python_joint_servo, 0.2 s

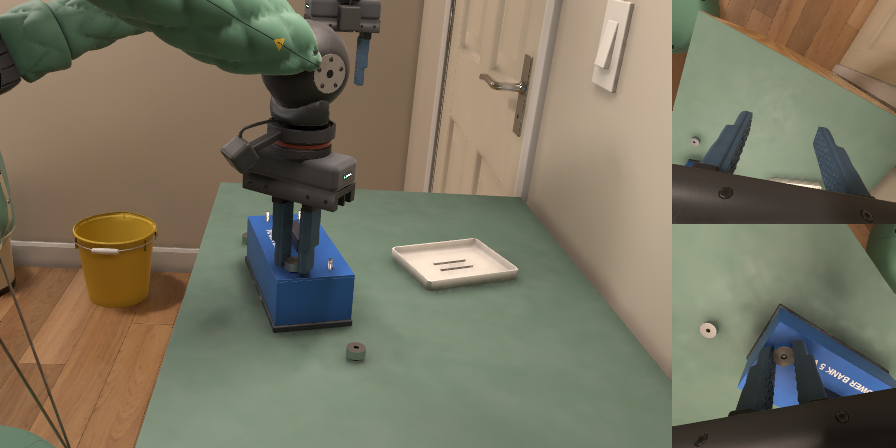R joints -19 134 13 118 125 -63 156, 638 -411 84, -1 0 -100, -83 55 1, 19. L joints 112 30 -89 100 -69 98 -7, 716 19 203, -1 0 -100, 98 20 -1, 60. Torso joints 454. Camera 598 -1126 416, 11 92 -38, 99 -9 7
right.servo_j([-0.327, 2.341, 0.225, 2.057, 2.177, -1.100, 2.714])
right.gripper.move(0.019)
left.servo_j([1.952, 0.521, -1.557, 1.752, -1.209, 1.706, -0.115])
left.gripper.move(0.060)
torso.move(0.454)

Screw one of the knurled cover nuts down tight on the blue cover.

right.servo_j([-0.326, 2.341, 0.224, 2.055, 2.179, -1.100, 2.719])
right.gripper.move(0.029)
